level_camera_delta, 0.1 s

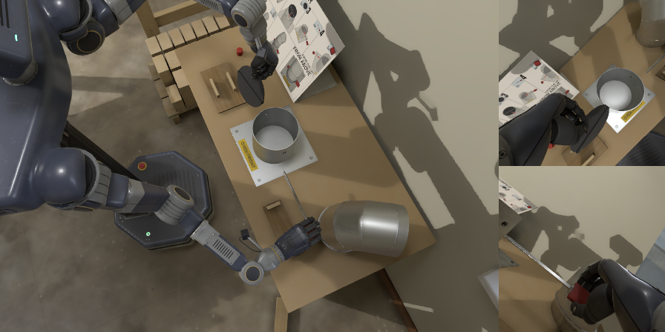R 167 1084 141, 63 66 40, 53 -75 40, 31, tips 15 22 124, 22 69 126, 4 67 125, -12 64 121, -28 64 109. L 0 914 579, -43 88 -20, -87 -46 -17, 0, tips 17 -46 123, 21 -62 124, 4 -56 125, -12 -55 120, -27 -57 109. Base. Camera 1967, -2 95 30, 100 2 0

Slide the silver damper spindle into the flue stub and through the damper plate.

R504496513506500487485t501524494i499486496m500495498r500495499l500500500 L526491468499501499500t500473485i499514495m501514493r500500500l500500500 B500500500
